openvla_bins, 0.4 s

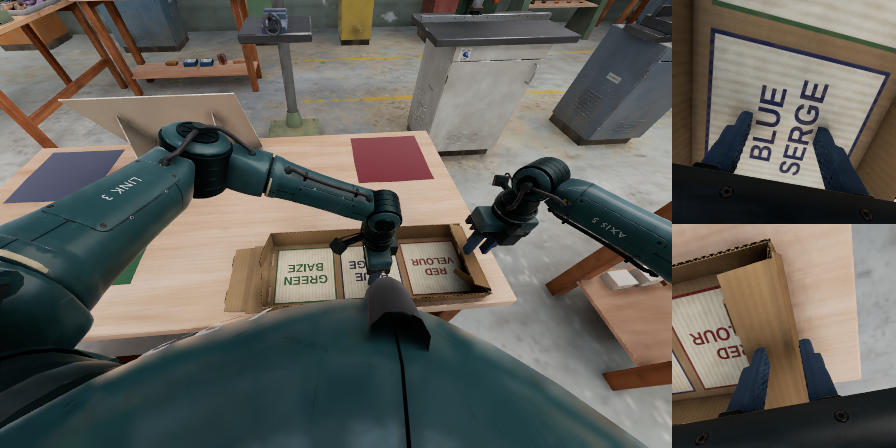R 322 55 581, -6 62 78, 100 -2 10, 30. L 83 106 615, 0 62 79, -7 -78 62, 60. Base. Head 10 52. Camera 564, 0 -62 -79

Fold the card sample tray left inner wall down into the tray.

128 132 133 129 137 121 81 128 128 128 128 128 128 140 128 128 128 128 128
